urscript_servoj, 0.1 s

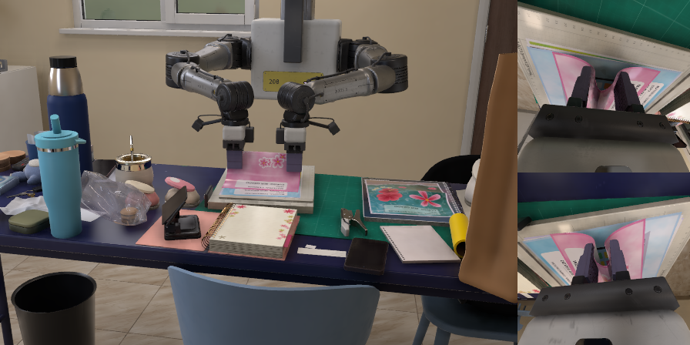R joints 88 13 -94 60 90 -85 -50, 656 -74 830, 0 0 -100, -99 -12 0, 21. L joints 89 16 -97 67 92 -83 -32, 637 77 829, 0 0 -100, 99 13 0, 37. Torso joints 189. Camera 1995 238 1244, -94 -17 -31, -19 98 1
servoj([1.5292, 0.2305, -1.6347, 1.0475, 1.5769, -1.4876, -0.8762]) # right
rq_move(198) # right
servoj([1.5601, 0.2808, -1.6944, 1.1689, 1.6132, -1.4510, -0.5586]) # left
rq_move(154) # left
set_torso([0.189])

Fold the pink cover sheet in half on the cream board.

servoj([1.5347, 0.2312, -1.6312, 1.0490, 1.5785, -1.4934, -0.8757]) # right
rq_move(207) # right
servoj([1.5665, 0.2811, -1.6903, 1.1691, 1.6163, -1.4589, -0.5590]) # left
rq_move(172) # left
